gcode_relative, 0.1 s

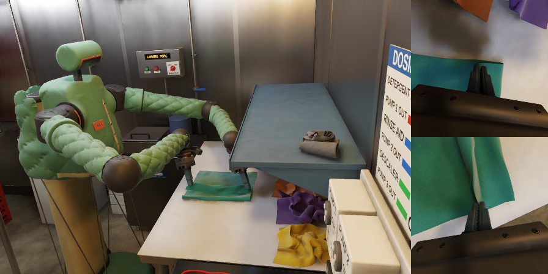R 604 -75 936, 24 -29 -93, -4 -96 29, 2. L 864 -66 936, 33 -28 -90, -6 -96 27, 3. Base. Camera 1104 -1336 1646, -29 89 -34, 96 28 -8

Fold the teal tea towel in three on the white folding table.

T1 G91 G1 X-0.1 Y3.4 Z-3.4 A-0.1 B0.1 C-0.2 S0.0
T2 G91 G1 X0.3 Y2.8 Z-3.3 A-0.3 B0.5 C-0.2 S0.5
